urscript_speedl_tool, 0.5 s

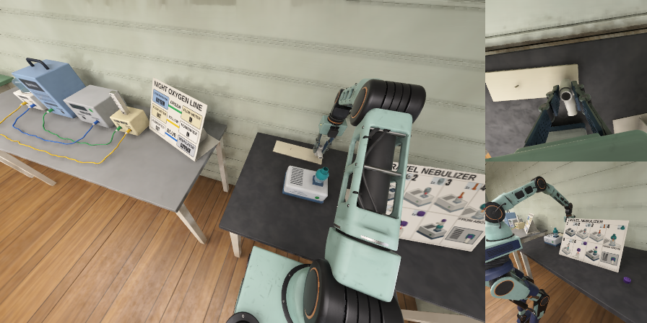R 392 641 581, 0 100 0, 98 0 -19, 28. Base. Camera 708, 0 79 62, 100 0 0

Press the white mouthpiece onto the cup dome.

speedl(in_tool([-0.003, -0.002, -0.151, 0.00, -0.01, 0.00]), a=5)
rq_move(255)
set_base([0.000, 0.000, 0.000])
